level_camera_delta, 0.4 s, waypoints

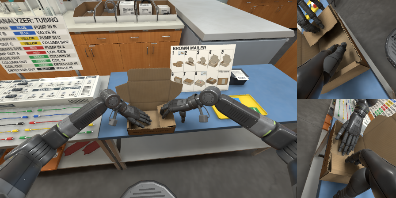R 125 529 349, -8 100 2, -96 -8 26, 92, tips 15 -9 124, 21 94 128, 4 103 125, -12 103 122, -28 103 103. L -95 588 347, -18 98 1, -98 -18 -12, 30, tips 55 -104 74, 26 -144 97, 4 -154 102, -18 -145 97, -39 -120 88. Base. Head -3 46. Camera 1397, 0 74 67, 100 0 0

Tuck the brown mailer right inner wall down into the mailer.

R499510509497485490487t500515502i500501500m500496500r500497500l500497502 L496510497497501507485t500500501i500500500m503514514r500500500l500498496 B500500500 E499500
